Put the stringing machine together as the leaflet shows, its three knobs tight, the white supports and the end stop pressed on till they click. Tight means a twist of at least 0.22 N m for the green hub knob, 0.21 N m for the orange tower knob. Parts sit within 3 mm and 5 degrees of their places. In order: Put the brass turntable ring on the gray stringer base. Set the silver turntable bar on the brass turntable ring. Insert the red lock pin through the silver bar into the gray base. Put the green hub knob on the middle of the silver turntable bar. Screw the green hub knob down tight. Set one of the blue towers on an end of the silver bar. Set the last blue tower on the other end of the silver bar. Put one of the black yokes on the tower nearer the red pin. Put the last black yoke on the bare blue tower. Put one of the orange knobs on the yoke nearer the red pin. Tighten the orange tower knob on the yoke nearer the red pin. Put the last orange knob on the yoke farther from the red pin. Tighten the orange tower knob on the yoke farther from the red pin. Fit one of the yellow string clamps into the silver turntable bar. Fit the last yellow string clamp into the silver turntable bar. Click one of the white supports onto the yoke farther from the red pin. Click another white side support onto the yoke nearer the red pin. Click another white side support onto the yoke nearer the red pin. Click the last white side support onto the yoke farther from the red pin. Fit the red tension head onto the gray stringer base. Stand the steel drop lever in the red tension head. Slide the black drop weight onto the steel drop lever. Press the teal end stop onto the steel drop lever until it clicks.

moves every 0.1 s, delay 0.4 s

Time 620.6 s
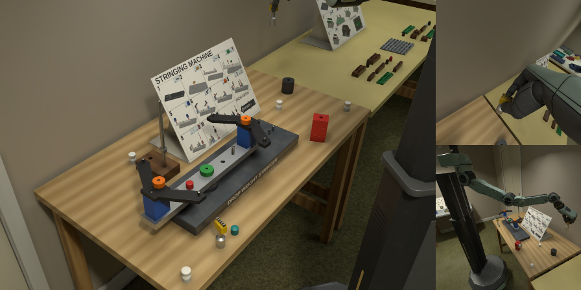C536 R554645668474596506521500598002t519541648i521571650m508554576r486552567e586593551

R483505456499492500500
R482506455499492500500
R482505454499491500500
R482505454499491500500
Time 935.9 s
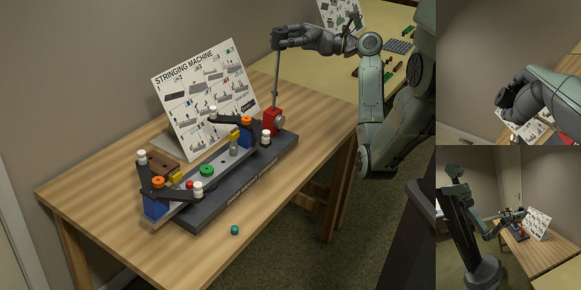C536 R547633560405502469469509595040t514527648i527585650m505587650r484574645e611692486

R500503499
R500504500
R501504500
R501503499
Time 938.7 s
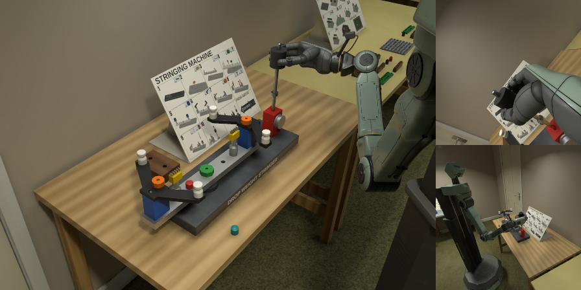C536 R547649561405502469469509595040t514527648i527585650m505587650r484574645e611696477

R500501500
R500500500
hold
hold
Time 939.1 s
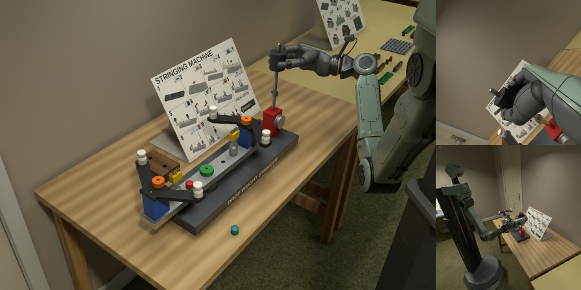C536 R547651561405502469469509595040t514527648i527585650m505587650r484574645e611696476

R501499499
hold
R500499499
R500500499
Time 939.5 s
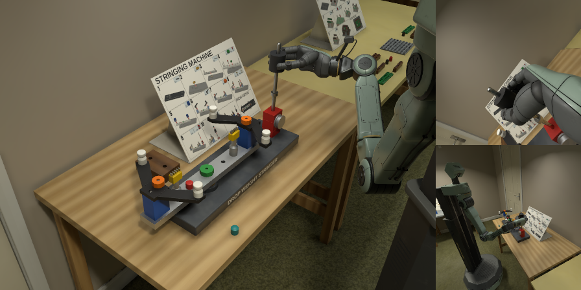C536 R547652561405502469469509595040t514527648i527585650m505587650r484574645e611696476

R501502499
R501503500
R501504500
R500504500
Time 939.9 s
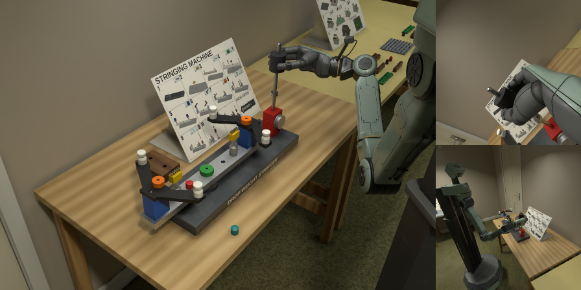C536 R547652561405502469469509595040t514527648i527585650m505587650r484574645e611697475

R500503500
R501503499
R501503499
R500503499
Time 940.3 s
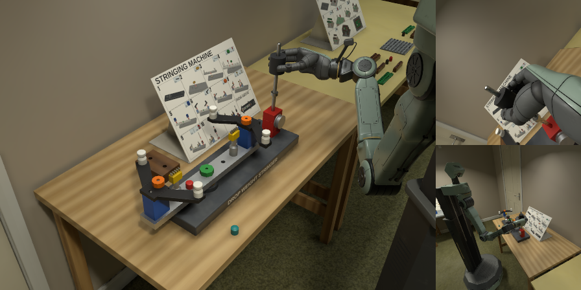C536 R547654561405502468469509595040t514527648i527585650m505587650r484574645e611697475

R500504499
R500504499
R500503500
R500503500
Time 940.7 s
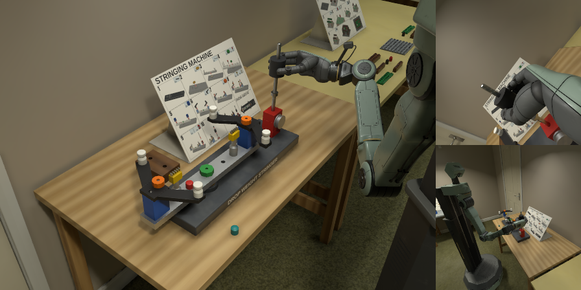C536 R547656561405502469469509595040t514527648i527585650m505587650r484574645e611697473

R501504500
R501504499
R501503499
R500503499
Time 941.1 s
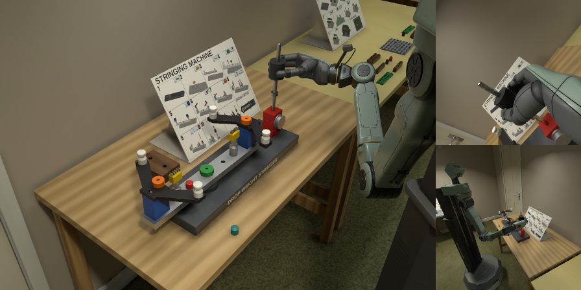C536 R547658561405502469469509595040t514527648i527585650m505587650r484574645e611697473

R500503500
R500503499
R501503499
R501504499
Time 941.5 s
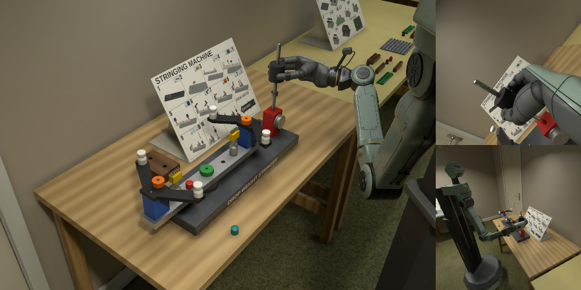C536 R547661561405502469469509595040t514527648i527585650m505587650r484574645e611698472

R500504499
R500503499
R500503499
R500502499
